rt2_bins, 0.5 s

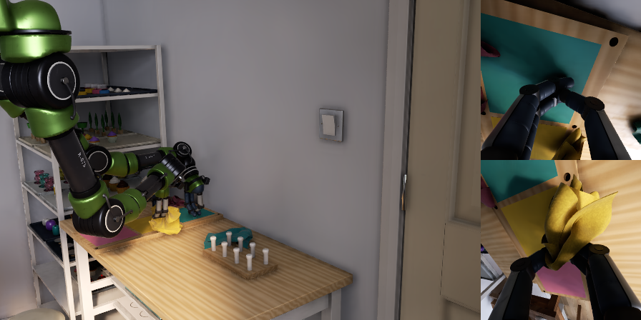R 510 141 853, 0 31 -95, -14 -94 -31, 0, tips 0 -9 147, 12 3 144, -12 3 145. L 686 178 804, 1 0 -100, 17 -99 0, 0, tips 0 -10 135, 12 10 138, -12 10 137. Base. Camera -204 -1303 1383, 59 78 -21, 80 -60 -3

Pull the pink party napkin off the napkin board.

0 137 125 117 128 128 128 255 128 128 128 128 128 128 128 128 128 128 128 127 128 128 128 255 128 128 128 128 128 128 128 128 128 128 128 128
